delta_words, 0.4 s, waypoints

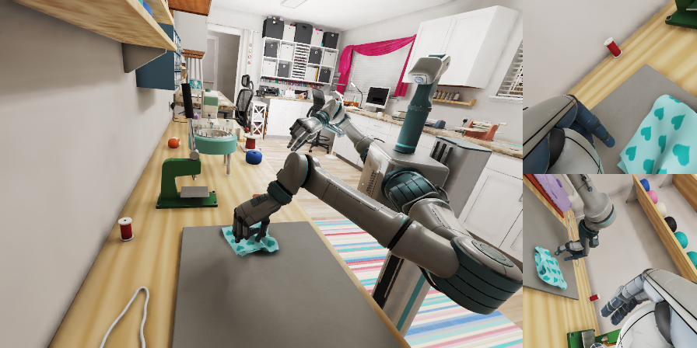R 141 212 809, -56 82 -6, -42 -35 -83, 30, tips 15 25 122, 24 70 123, 6 70 123, -8 31 79, -18 32 70. L 5 374 486, -1 100 -1, 97 2 26, 20, tips 15 -18 122, 16 -69 123, 6 -37 87, -8 -32 78, -18 -32 70. Camera 431, 4 37 93, 99 -11 0

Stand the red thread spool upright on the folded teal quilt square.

R right 0 close 1t500501500i500500500m500500500r500500500l500500501 L left 5 down 10 near 1 tipaway 0 close 8t500493500i500503500m500500500r500501499l500500501
